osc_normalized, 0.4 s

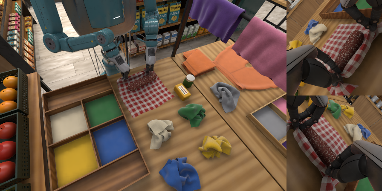R 421 -27 817, -6 0 -100, 96 28 -6, 0, tips 13 48 122, 22 46 124, 4 50 126. L 425 121 813, -6 0 -100, -95 30 6, 0, tips 17 -46 123, 22 -60 124, 4 -41 122. Base. Camera 891 -159 1379, -47 26 -85, 43 90 4

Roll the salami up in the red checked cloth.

[0.125, 0.000, 0.057, 0.002, 0.059, 0.000, 1.00, 0.000, 0.000, 0.000, 0.000, 0.000, 0.000, 0.000, 0.000, 0.000, 0.111, -0.003, 0.047, -0.006, 0.072, -0.001, 1.00, 0.000, 0.000, 0.000, 0.000, 0.000, 0.000, 0.000, 0.000, 0.000, 0.000, 0.000, 0.000]
